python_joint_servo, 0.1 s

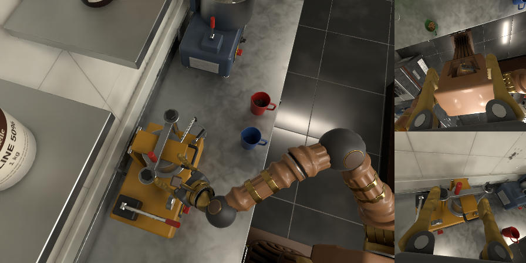R joints 136 20 47 91 69 65 -82, 653 -202 1424, 79 -36 -50, -41 -91 0, 80. L joints 160 4 70 77 -21 -99 66, 298 -24 1559, 0 0 -100, 0 -100 0, 100. Torso joints 630. Camera 505 -67 2161, 14 -34 -93, -95 -31 -3
right.servo_j([2.374, 0.341, 0.825, 1.592, 1.210, 1.142, -1.429])
right.gripper.move(0.080)
left.servo_j([2.794, 0.075, 1.229, 1.352, -0.374, -1.726, 1.147])
left.gripper.move(0.100)
torso.move(0.630)

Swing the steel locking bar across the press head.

right.servo_j([2.382, 0.345, 0.825, 1.602, 1.211, 1.146, -1.427])
